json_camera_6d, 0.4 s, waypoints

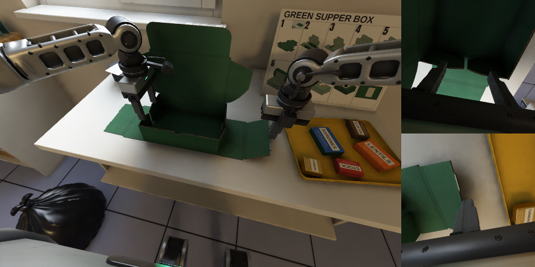R 216 2 489, 0 64 77, 97 17 -15, 0. L -168 -84 520, 0 64 77, -22 75 -62, 74. Base. Camera 428, 0 -64 -77
{"right": {"position": [0.216, 0.002, 0.489], "rotation": [0.228, -0.749, 0.622, 0.974, 0.175, -0.146], "gripper": 0.000}, "left": {"position": [-0.168, -0.084, 0.520], "rotation": [0.974, 0.172, -0.145, -0.225, 0.750, -0.622], "gripper": 0.074}, "base": [0.000, 0.000, 0.000]}

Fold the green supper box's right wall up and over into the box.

{"right": {"position": [0.187, -0.010, 0.486], "rotation": [0.227, -0.747, 0.625, 0.945, 0.325, 0.044], "gripper": 0.000}, "left": {"position": [-0.168, -0.074, 0.532], "rotation": [0.975, 0.169, -0.146, -0.223, 0.750, -0.622], "gripper": 0.074}, "base": [0.000, 0.000, 0.000]}
